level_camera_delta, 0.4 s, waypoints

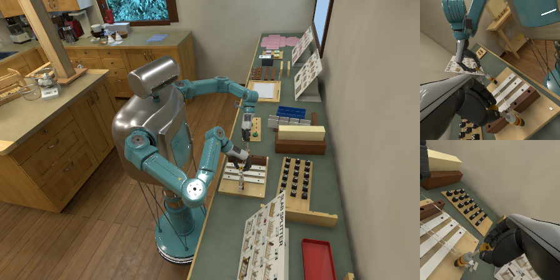R 73 847 813, 4 100 -2, 96 -4 -28, 17, tips 15 30 124, 21 62 125, 5 62 125. L 123 848 1036, 4 100 -2, 23 1 97, 14, tips 14 -32 124, 21 -58 125, 3 -62 125. Base. Camera 1893, -6 63 77, 100 9 0

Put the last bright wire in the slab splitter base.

R501503501500500500485t499519494i500487495m500492496 L501502501500500500486t500481494i499512495m501508497
